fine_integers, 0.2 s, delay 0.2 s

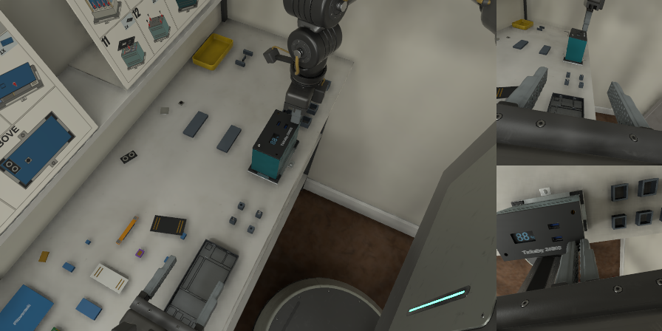R 414 -280 967, 1 0 -100, 20 -98 0, 5. L 381 135 983, 12 -98 -14, -99 -12 0, 84. Base. Camera 239 205 1585, 27 -43 -86, -83 -56 2
41396,-27989,96744,-31261,-3098,-86,517,38147,13516,98310,14028,-12429,12190,8383,0,0,0

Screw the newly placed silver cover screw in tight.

41408,-27967,96728,-30659,6949,-77,1046,38156,13506,98311,14029,-12429,12189,8383,-5,2,4
